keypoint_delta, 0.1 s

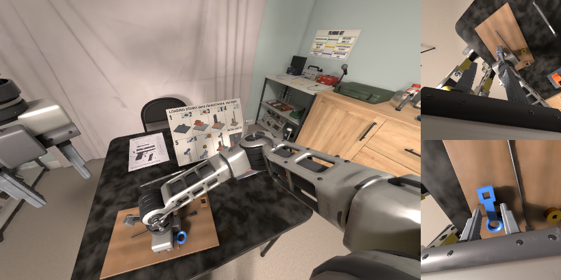R -131 530 163, 0 100 0, -23 0 97, 36. L -239 193 135, 0 100 0, 56 0 83, 50. Base. Camera 1282, 0 61 79, 100 0 0

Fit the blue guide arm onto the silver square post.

R500507500499500500500500500 B500500500
